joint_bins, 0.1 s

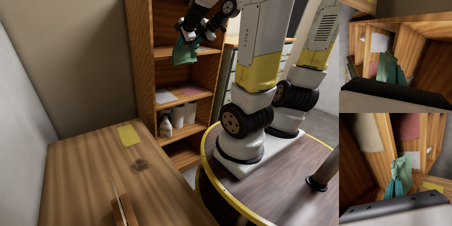R joints 44 -2 61 113 -4 23 -80, 611 -12 1231, 69 27 -67, -70 -1 -72, 3. L joints -6 -3 10 114 -24 27 -63, 610 75 1232, 71 -11 -70, 70 0 71, 4. Camera -147 581 1363, 73 -44 -53, -51 -86 1

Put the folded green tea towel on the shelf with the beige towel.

120 140 125 122 101 131 149 9 128 134 128 122 127 128 127 9
